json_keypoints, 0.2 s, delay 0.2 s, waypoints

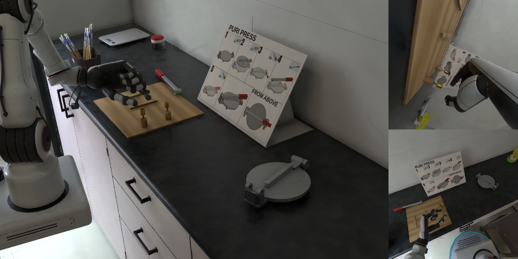R 434 205 109, 41 -89 -22, 91 41 1, 19, tips 22 38 176, 24 95 178, 7 62 106, -14 57 94, -31 55 84. Base. Camera 109 -1233 798, 29 82 -49, 93 -36 -6
{"arm": {"points": [385.0, 311.1, 135.2, 415.8, 196.4, 108.9, 451.7, 212.8, 109.2], "thumb": [21.6, 37.6, 176.2], "index": [23.8, 94.6, 177.8], "middle": [6.8, 62.0, 105.8], "ring": [-14.2, 57.1, 93.7], "little": [-30.7, 55.0, 84.2]}, "base": [0.0, 0.0, 0.000]}

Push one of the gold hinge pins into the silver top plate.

{"arm": {"points": [381.4, 312.5, 123.5, 412.9, 197.5, 98.9, 449.4, 214.5, 98.9], "thumb": [21.7, 35.7, 175.6], "index": [25.3, 95.3, 177.8], "middle": [7.4, 61.8, 105.6], "ring": [-14.3, 57.2, 93.7], "little": [-29.6, 55.1, 84.3]}, "base": [0.0, 0.1, 0.000]}
